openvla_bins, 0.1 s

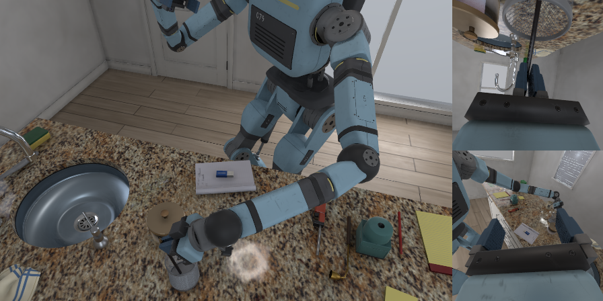R -140 -476 1002, 60 60 -53, -72 12 -68, 94. L -135 225 734, -74 38 55, -18 68 -71, 7. Camera 834, 0 -72 -69

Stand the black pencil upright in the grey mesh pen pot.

128 128 128 128 128 128 255 127 130 131 128 128 128 0
